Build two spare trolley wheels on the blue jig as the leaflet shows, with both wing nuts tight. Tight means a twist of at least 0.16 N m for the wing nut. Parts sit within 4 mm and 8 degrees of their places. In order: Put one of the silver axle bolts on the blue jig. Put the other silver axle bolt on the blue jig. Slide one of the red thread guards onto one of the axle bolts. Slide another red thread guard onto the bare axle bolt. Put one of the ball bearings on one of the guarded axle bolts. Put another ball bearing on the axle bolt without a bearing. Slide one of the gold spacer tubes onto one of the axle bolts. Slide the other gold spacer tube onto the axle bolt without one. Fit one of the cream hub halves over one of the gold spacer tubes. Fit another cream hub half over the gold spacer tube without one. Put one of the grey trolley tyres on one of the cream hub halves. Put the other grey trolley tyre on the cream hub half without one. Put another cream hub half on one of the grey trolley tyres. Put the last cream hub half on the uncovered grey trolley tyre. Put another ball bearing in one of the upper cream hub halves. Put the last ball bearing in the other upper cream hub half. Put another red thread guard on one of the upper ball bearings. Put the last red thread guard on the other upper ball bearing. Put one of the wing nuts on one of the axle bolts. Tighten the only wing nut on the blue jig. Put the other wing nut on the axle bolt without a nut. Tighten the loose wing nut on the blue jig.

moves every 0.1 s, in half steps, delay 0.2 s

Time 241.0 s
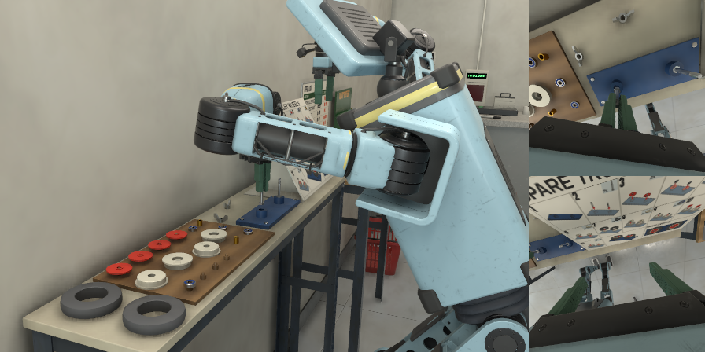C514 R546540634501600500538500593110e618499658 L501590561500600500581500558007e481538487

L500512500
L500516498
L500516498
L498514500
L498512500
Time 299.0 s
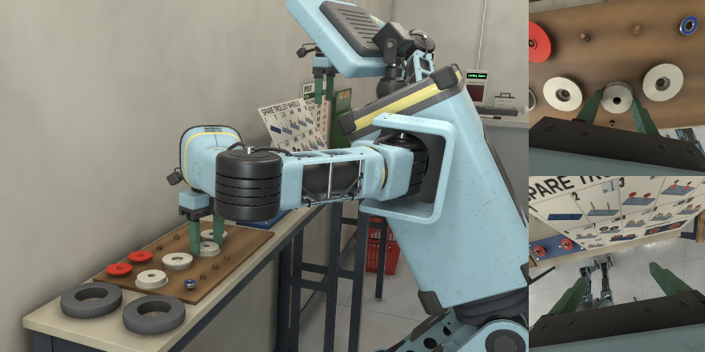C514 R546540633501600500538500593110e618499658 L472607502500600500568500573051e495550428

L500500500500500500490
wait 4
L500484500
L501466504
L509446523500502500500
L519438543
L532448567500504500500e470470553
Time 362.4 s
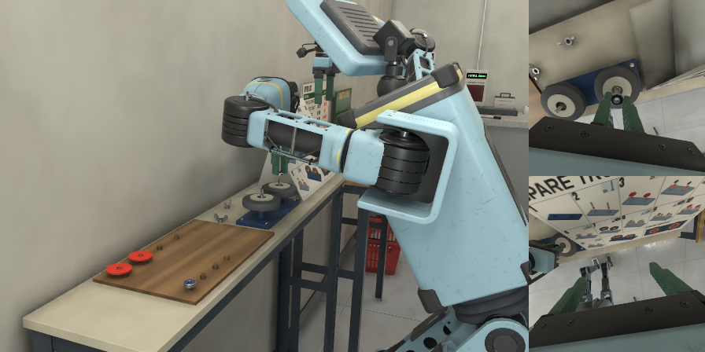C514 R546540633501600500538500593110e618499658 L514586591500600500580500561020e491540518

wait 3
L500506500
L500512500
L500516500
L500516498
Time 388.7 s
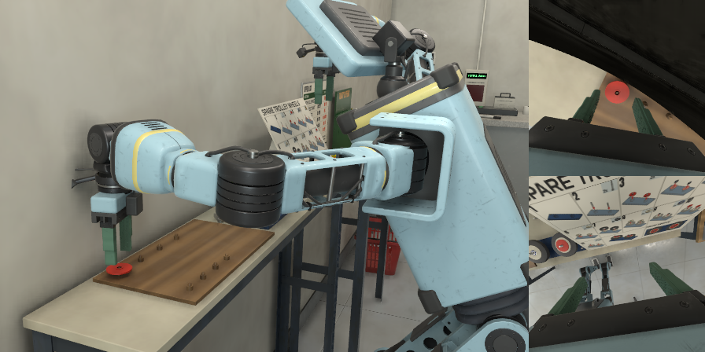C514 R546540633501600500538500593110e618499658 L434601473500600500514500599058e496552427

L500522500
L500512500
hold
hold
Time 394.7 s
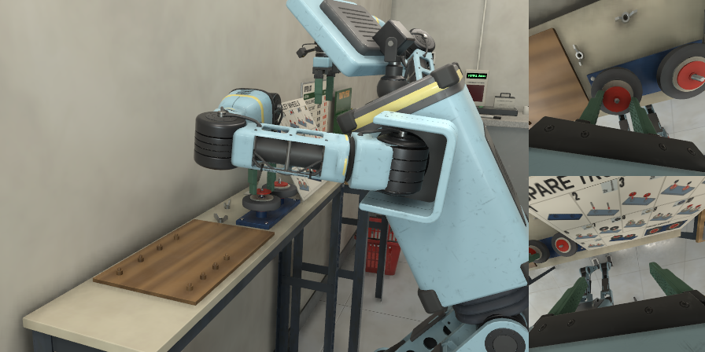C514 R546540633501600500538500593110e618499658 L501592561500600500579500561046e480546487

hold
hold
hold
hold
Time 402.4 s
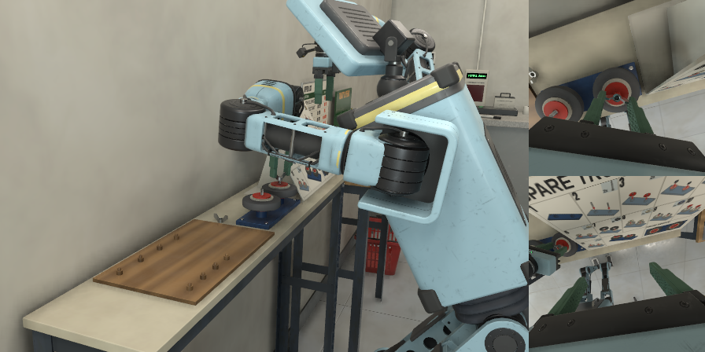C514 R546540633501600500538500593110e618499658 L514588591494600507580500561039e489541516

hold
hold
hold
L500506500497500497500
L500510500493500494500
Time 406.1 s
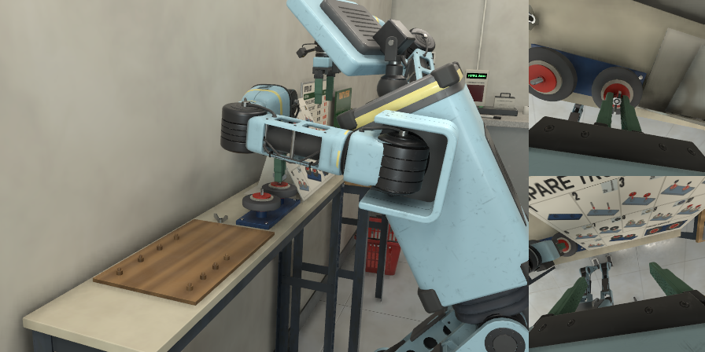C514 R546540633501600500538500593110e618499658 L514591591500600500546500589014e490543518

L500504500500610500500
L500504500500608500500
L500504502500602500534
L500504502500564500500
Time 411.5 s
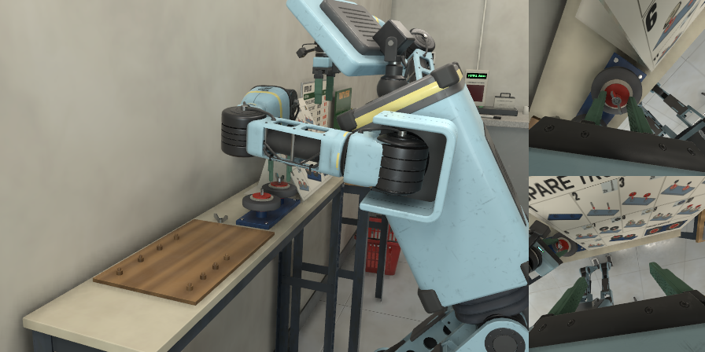C514 R546540634501600500538500593110e618499658 L514591591500600500599500512048e490545518

L500500500500394500500
L500500500500394500500e500486498
L500500500500396500500
L500500500500394500500
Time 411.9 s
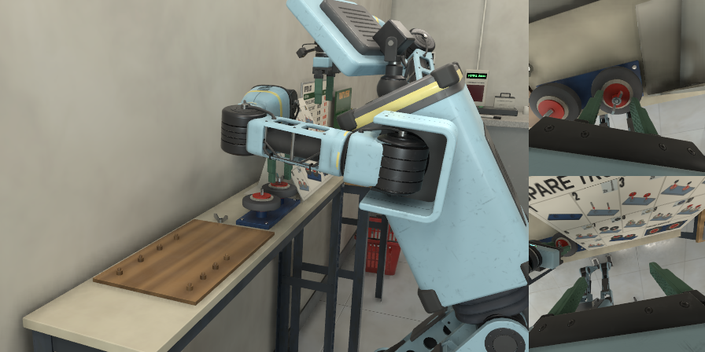C514 R546540634501600500538500593110e618499658 L514591591500600500562500578048e490543518

L500500500500394500500
L500500500500396500500
L500500500500394500500
L500500500500394500500
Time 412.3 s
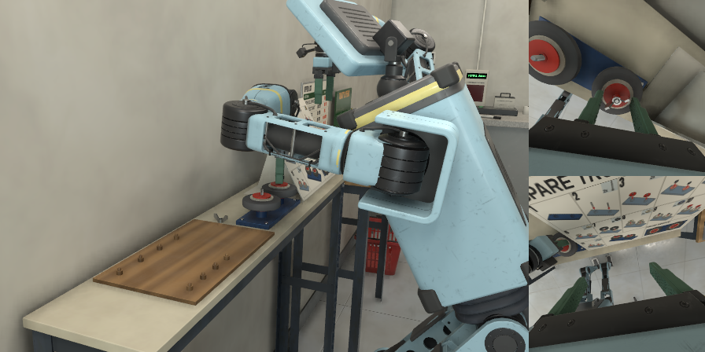C514 R546540634501600500538500593110e618499658 L514591591500600500490500599048e490542518

L500500500500394500500
L500500500500394500500
L500500500500394500500
L500500500500404500469e501484496
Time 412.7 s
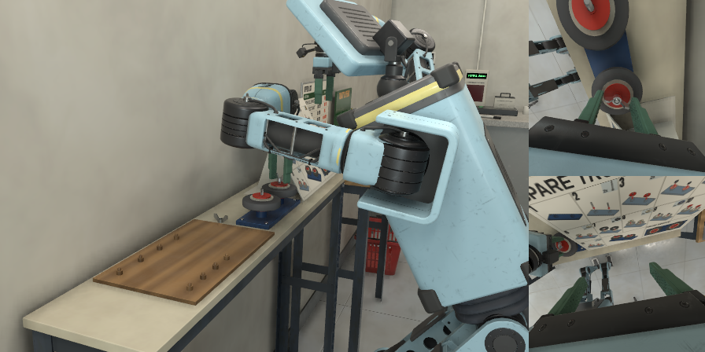C514 R546540633501600500538500593110e618499658 L514591591500600500428500570048e490541518

L500500500500436500500
L500500500500474500500
hold
hold
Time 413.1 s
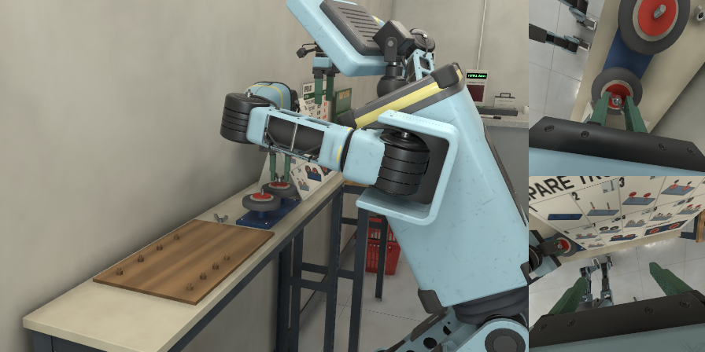C514 R546540633501600500538500593110e618499658 L514591591500600500402500519017e491538518

L500500500500544500500
L500500500500586500497
L500500500500604500509
L500500500500606500500
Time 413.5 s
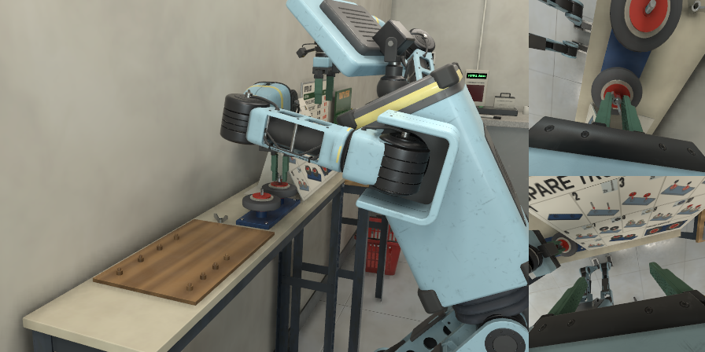C514 R546540634501600500538500593110e618499658 L514591591500600500412500548015e490539518

L500500500500606500500
L500500500500606500500
L500500500500606500500
L500500500500606500500
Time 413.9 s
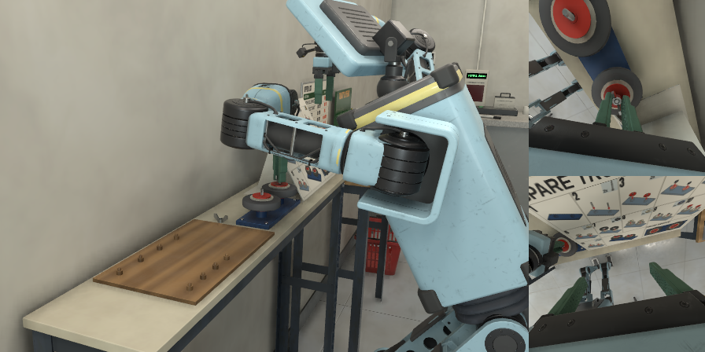C514 R546540633501600500538500593110e618499658 L514591591500600500463500593017e490541518

L500500500500608500500
L500500500500608500500
L500500500500604500500
L500500500500606500500
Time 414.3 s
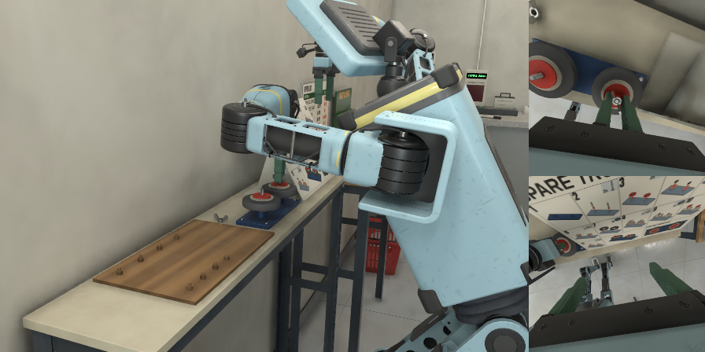C514 R546540633501600500538500593110e618499658 L514591591500600500548500588017e490544518

L500500500500606500500
L500500500500604500500
L500500500500606500500
L500500500500592500531
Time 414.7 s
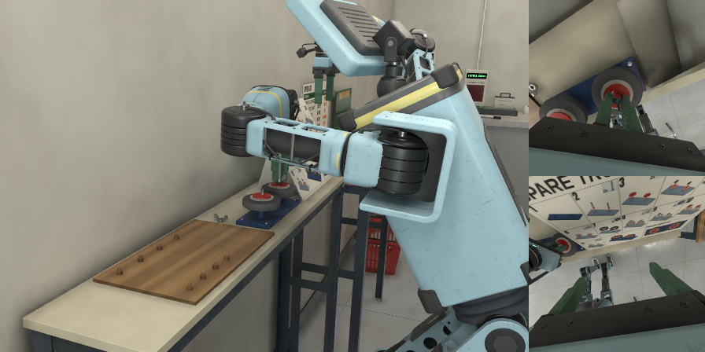C514 R546540634501600500538500593110e618499658 L514591591500600500596500528017e490545518

L500500500500518500500e502494502
L500500500500440500500
L500500500500402500500
L500500500500396500500
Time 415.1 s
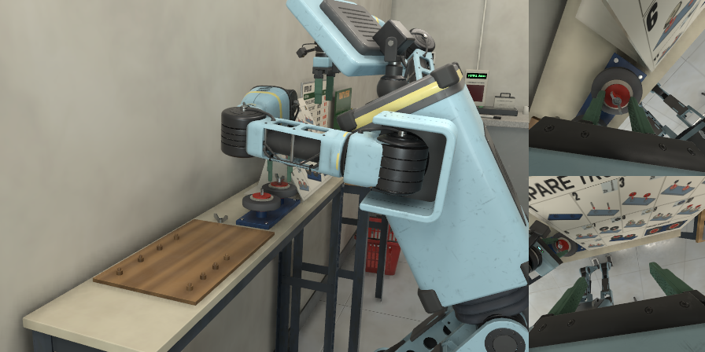C514 R546540633501600500538500593110e618499658 L514591591500600500600500503047e490545518

L500500500500396500500
L500500500500394500500
L500500500500396500500
L500500500500396500500e500488498
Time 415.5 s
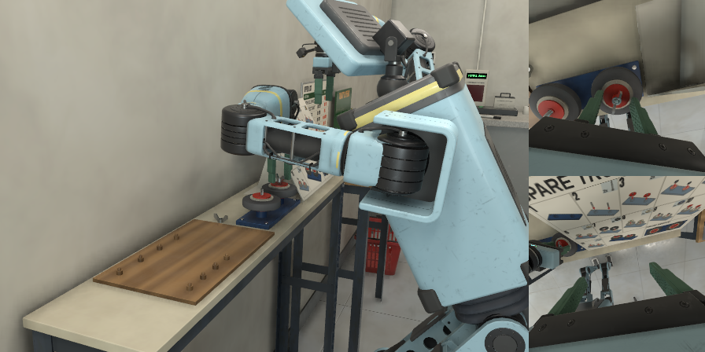C514 R546540634501600500538500593110e618499658 L514591591500600500569500572048e490544518

L500500500500394498500
L500500500500396498500
L500498500500394500500
L500500500500394500500
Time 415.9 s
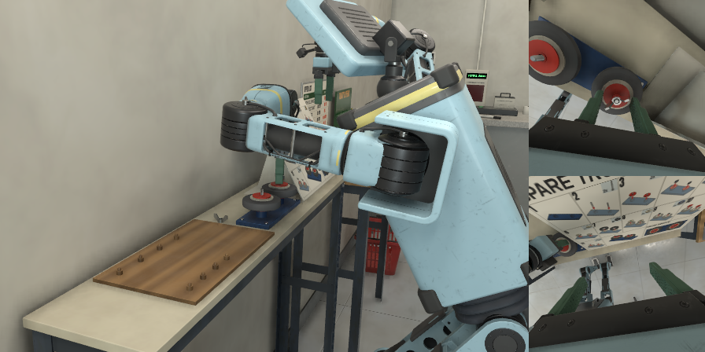C514 R546540633501600500538500593110e618499658 L514591591500600500490500599048e490542518

L502500500500394500500
L500500500500394500500
L500500500500394500500e501484496
L500500500500402500469
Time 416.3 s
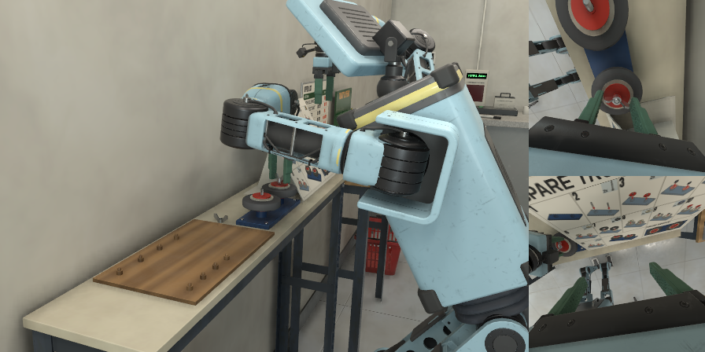C514 R546540633501600500538500593110e618499658 L514591591500600500429500570048e490541518

L500500500500436500500
L500500500500476500500
L500500500500494500500
hold
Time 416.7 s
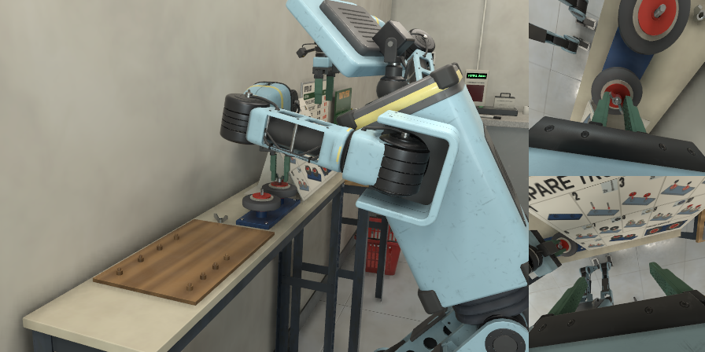C514 R546540633501600500538500593110e618499658 L514591591500600500402500519017e490538518

hold
L500500500500544500500
L500500500500588500500
L500500500500606500500
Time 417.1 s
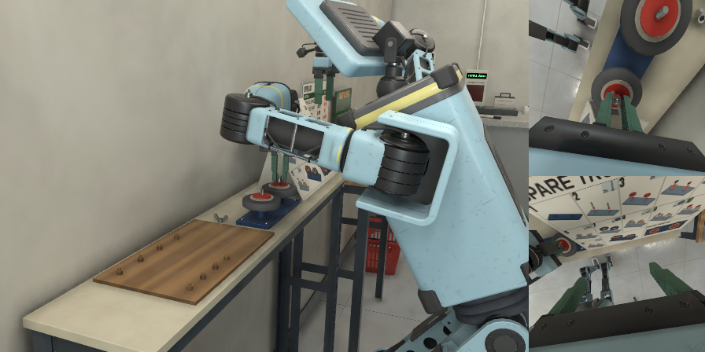C514 R546540633501600500538500593110e618499658 L514591591500600500402500522017e490538518

L500500500500606500500
L500500500500608500500
L500500500500606500500
L500500500500606500500
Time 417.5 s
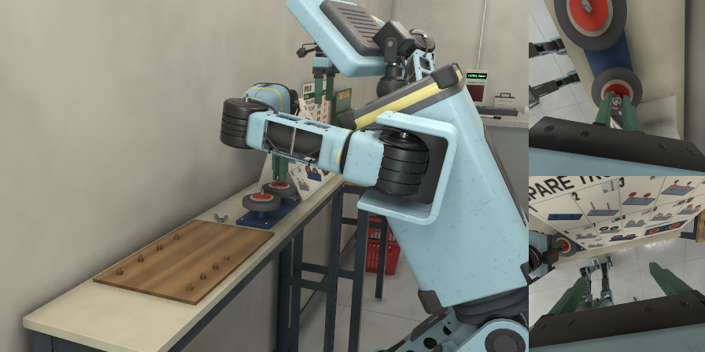C514 R546540634501600500538500593110e618499658 L514591591500600500445500584017e490541518

L500500500500606500500
L500500500500604500500
L500500500500606500500
L500500500500606500500e500502500
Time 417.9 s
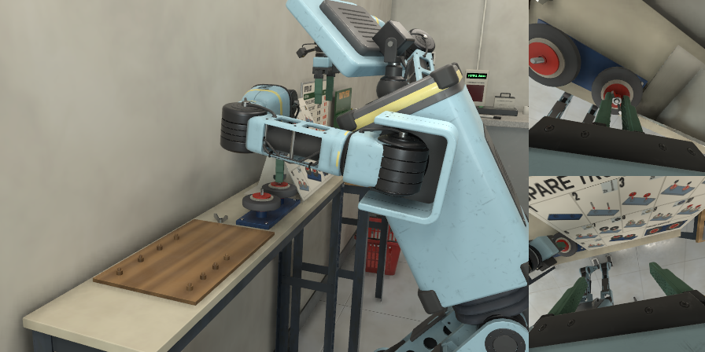C514 R546540633501600500538500593110e618499658 L514591591500600500530500595017e490544518

L500500500500604500500
L500500500500606500500
L500500500500606500500
L500500500500606500500
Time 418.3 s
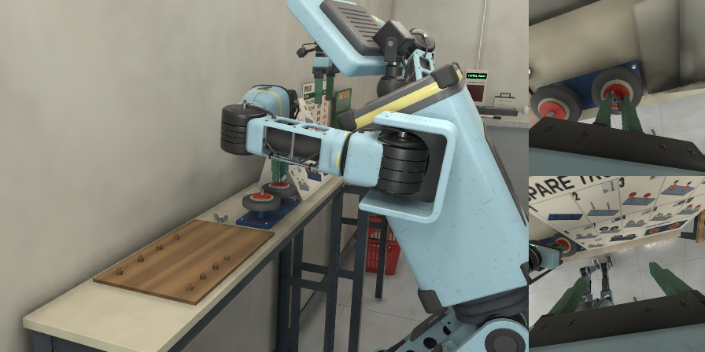C514 R546540633501600500538500593110e618499658 L514591591500600500589500546017e490544518

L500500500500592500531
L500500500500518500500
L500500500500440500500
L500500500500402500500
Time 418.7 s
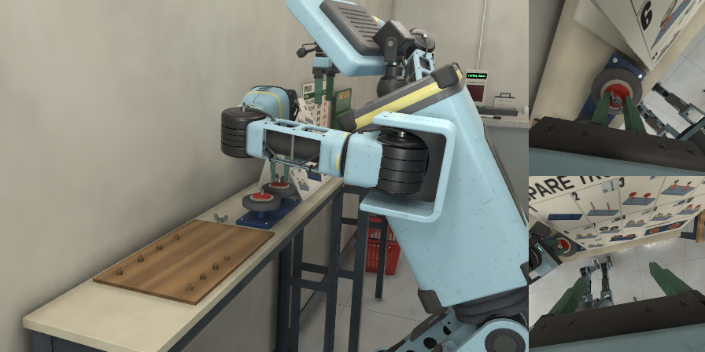C514 R546540633501600500538500593110e618499658 L514591591500600500600500496038e490546518

L500500500500394500500
L500500500500394500500e500488498
L500500500500394500500
L500500500500396500500
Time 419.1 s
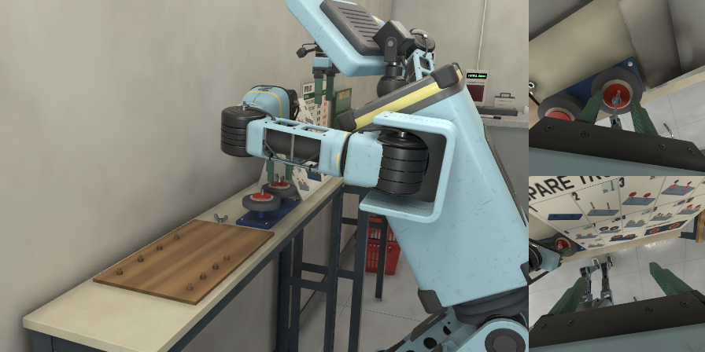C514 R546540633501600500538500593110e618499658 L514591591500600500582500557048e490545518

L500500500500396500500
L500498500500394500500
L500500500500394498500
L500500500500394498500
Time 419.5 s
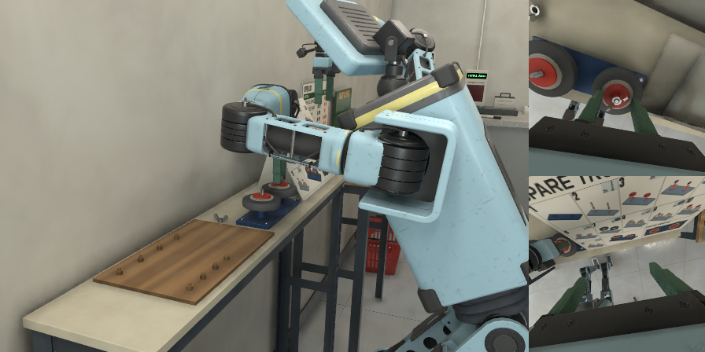C514 R546540634501600500538500593110e618499658 L514591591500600500509500600048e490543518

L500500500500394500500e502486500
L500500500500396500500
L502500500500396500500
L500500500500396500500
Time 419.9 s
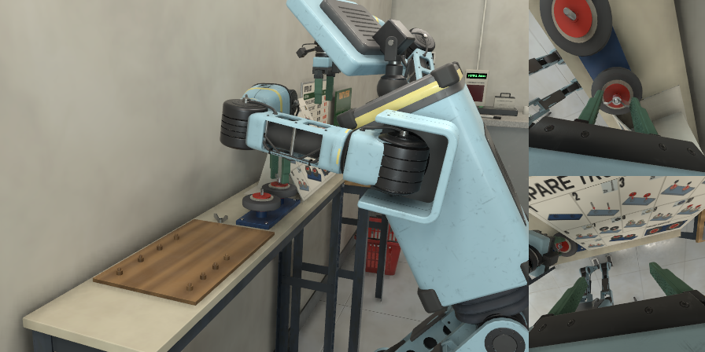C514 R546540633501600500538500593110e618499658 L514591591500600500436500577048e490540517

L500500500500402500469
L500500500500436500500
L500500500500474500500
hold
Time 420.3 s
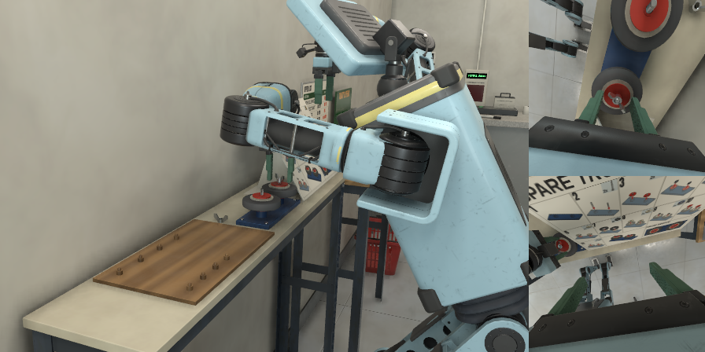C514 R546540634501600500538500593110e618499658 L514591591500600500402500522032e490539517

hold
L500500500500500500497
hold
hold
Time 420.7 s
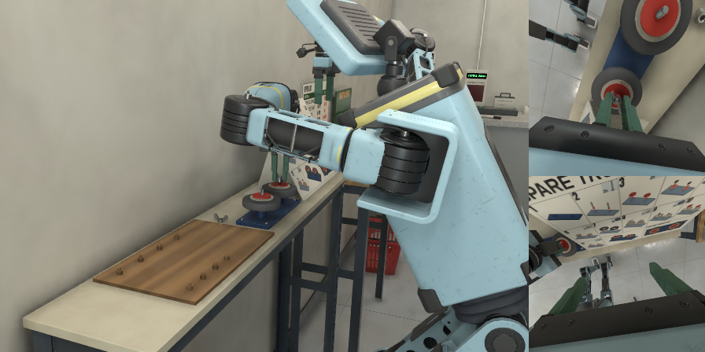C514 R546540633501600500538500593110e618499658 L514591591500600500402500519015e490539517

hold
L500500500500544500500
L500500500500588500500
L500500500500606500505
L500500500500608500500
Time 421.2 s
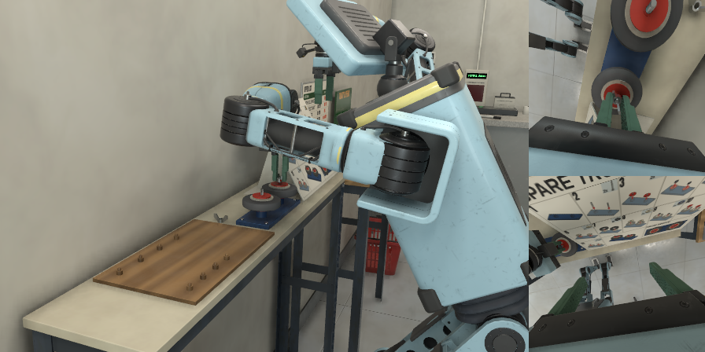C514 R546540633501600500538500593110e618499658 L514591591500600500408500539015e490539517

L500500500500606500497
L500500500500606500494
L500500500500606500500
L500500500500608500500
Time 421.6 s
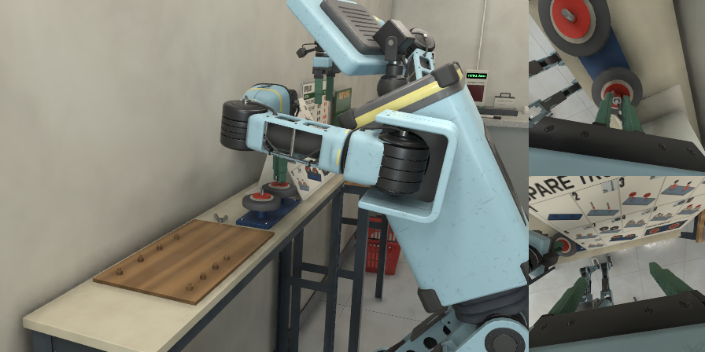C514 R546540633501600500538500593110e618499658 L514591591500600500462500593015e490542518

L500500500500606500500
L500500500500606500500e500500500
L500500500500606500500
L500500500500606500505
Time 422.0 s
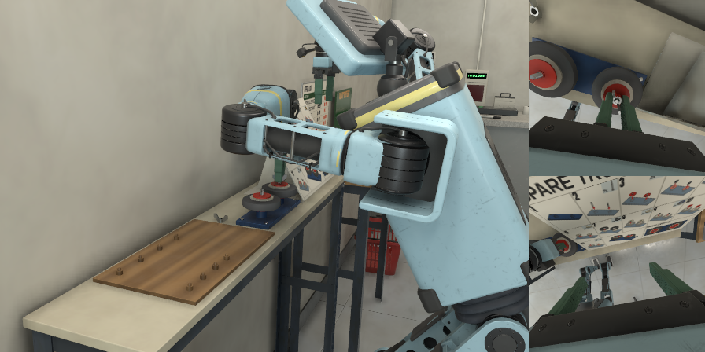C514 R546540633501600500538500593110e618499658 L514591591500600500548500588015e490544518

L500500500500606500500
L500500500500606500500
L500500500500606500494
L500500500502592500528
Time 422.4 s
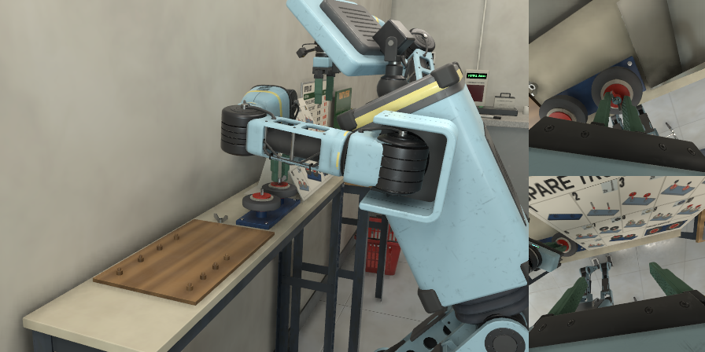C514 R546540633501600500538500593110e618499658 L514591591500600500593500537020e490544518

L500500500502520500500
L500500500500442500500
L500500500498402500500
L502500500500396500500
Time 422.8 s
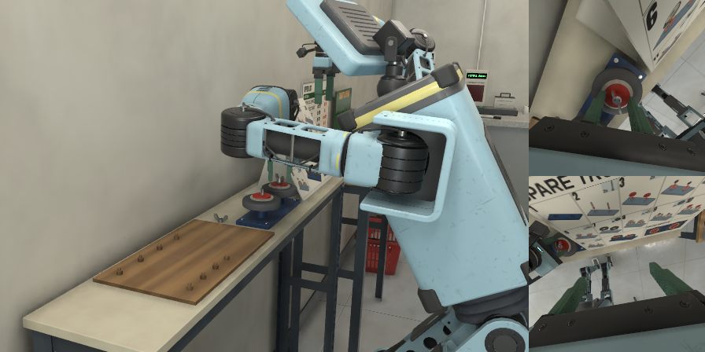C514 R546540633501600500538500593110e618499658 L514591591500600500599500512048e490545518

L500500500500396500500
L500500500500394500500e500486498
L500500502500394500500
L500500500500394500500
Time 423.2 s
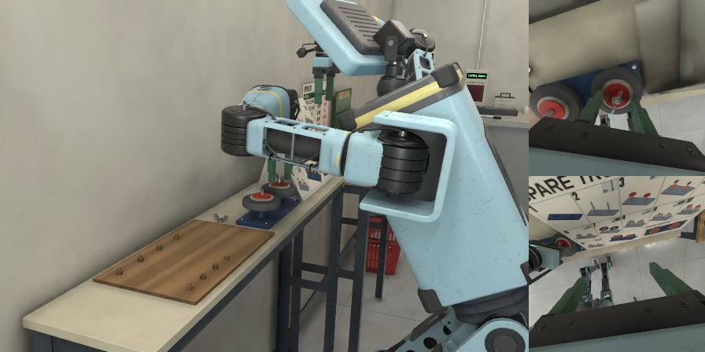C514 R546540633501600500538500593110e618499658 L514591591500600500570500571048e490545518

L500500500500394498500
L500500500500394498500
L500500500500396500500
L500500500500396500500
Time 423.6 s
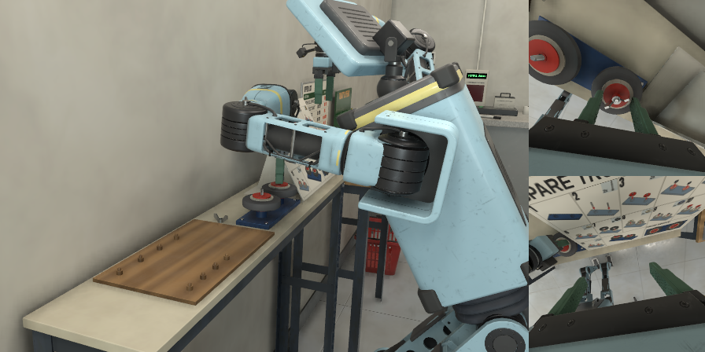C514 R546540633501600500538500593110e618499658 L514591591500600500499500600048e490542518

L500500500500394500500
L500500500500394500500
L500500500500396500500e501484496
L500500500500402500468
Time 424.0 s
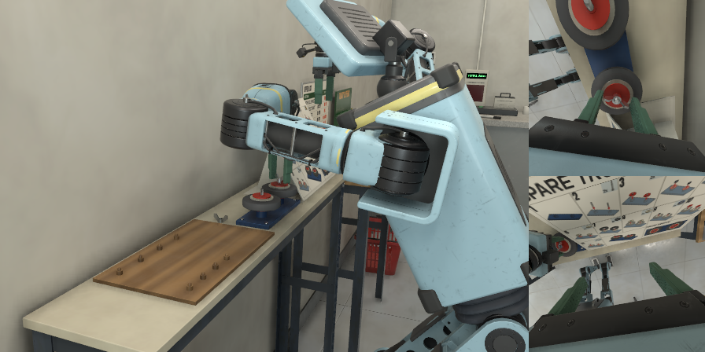C514 R546540633501600500538500593110e618499658 L514591591500600500429500570048e490541518

L500498500500436500500
L500500500500474500500
L500500500
hold
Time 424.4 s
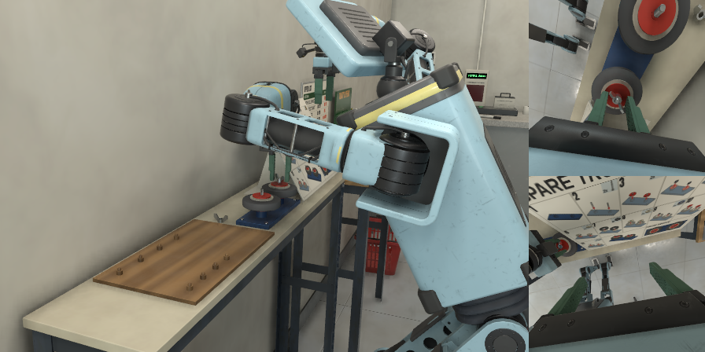C514 R546540633501600500538500593110e618499658 L514591591500600500402500520024e490538518

hold
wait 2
L500500500500544500500
L500500500500588500500
L500500500500604500500
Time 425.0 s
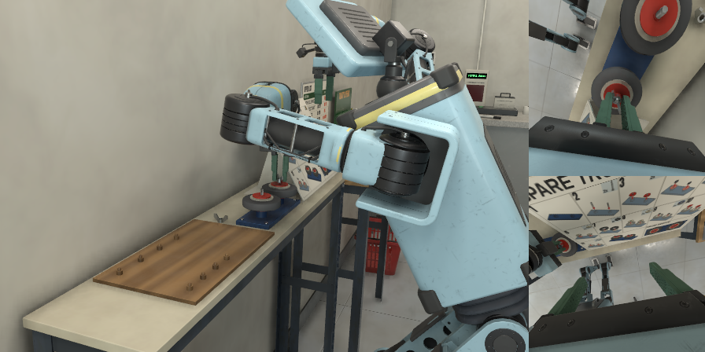C514 R546540633501600500538500593110e618499658 L514591591499600500403499522016e490539518

L500500500500606500500
L500500500500606500500
L500500500500606500500
L500500500500606500500
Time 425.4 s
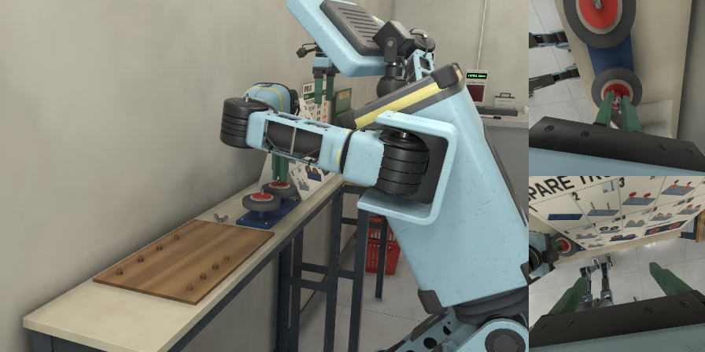C514 R546540634501600500538500593110e618499658 L514591591500600500446500584017e490541518

L500500500500606500500
L500500500500606500500
L500500500500606500500
L500500500500606500500
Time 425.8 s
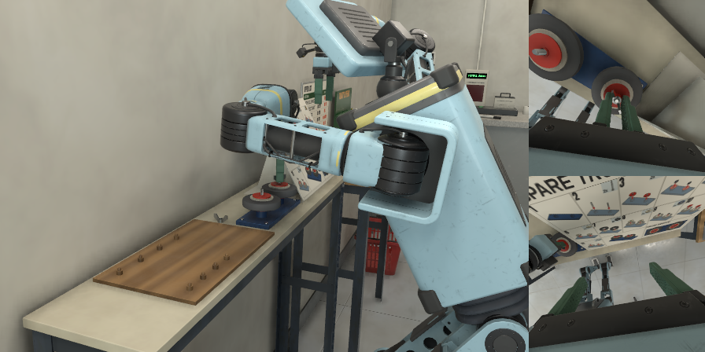C514 R546540633501600500538500593110e618499658 L514591591500600500521500598017e490544518

L500500500500604500500
L500500500500606500500e500502500
L500500500500606500500
L500500500502606500500
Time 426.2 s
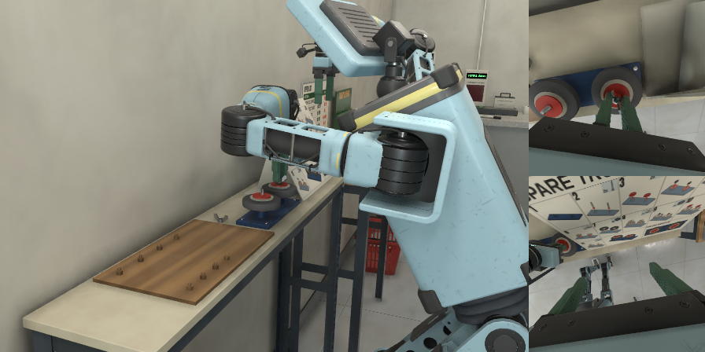C514 R546540633501600500538500593110e618499658 L514591591501600500584500555017e490545518

L500500500502594500531
L500500500500520500500
L500500500498442500500
L500500500500402500500
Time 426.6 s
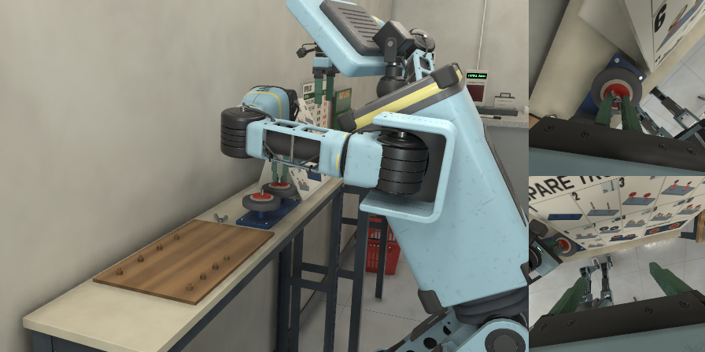C514 R546540633501600500538500593110e618499658 L514591591500600500600500490029e490546518

L500500500500394500500
L500500500500394500500
L500500502500396500500e502486500
L500500500500396500500
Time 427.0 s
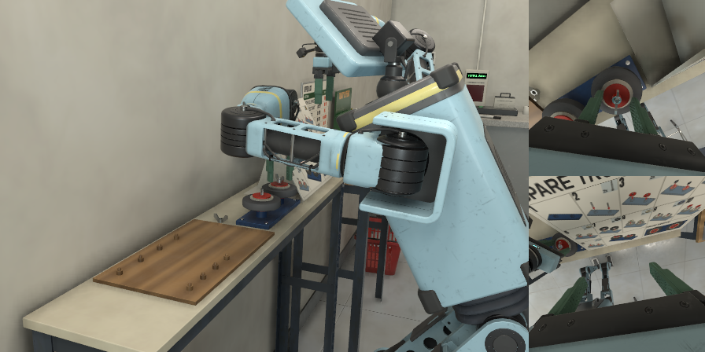C514 R546540634501600500538500593110e618499658 L514591591500600500587500549048e490545518

L500500500500394500500
L500502500500396498500
L500500500500396498500
L500500500500394500500
